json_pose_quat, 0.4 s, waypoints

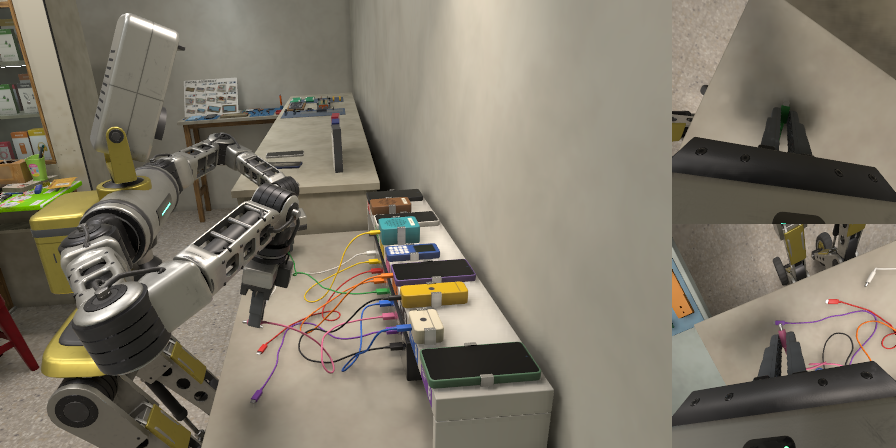R 299 -254 160, -25 5 -97, 19 98 1, 9. L 339 353 17, -7 30 -95, 97 25 0, 11. Base. Camera 393 -988 610, 7 93 -37, 99 -10 -6
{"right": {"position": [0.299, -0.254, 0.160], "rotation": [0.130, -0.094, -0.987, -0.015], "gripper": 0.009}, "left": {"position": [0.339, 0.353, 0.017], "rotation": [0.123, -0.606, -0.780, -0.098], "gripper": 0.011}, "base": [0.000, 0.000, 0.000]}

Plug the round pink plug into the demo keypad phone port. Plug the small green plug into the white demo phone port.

{"right": {"position": [0.320, -0.221, 0.181], "rotation": [0.124, -0.309, -0.942, -0.042], "gripper": 0.000}, "left": {"position": [0.339, 0.354, 0.017], "gripper": 0.000}}
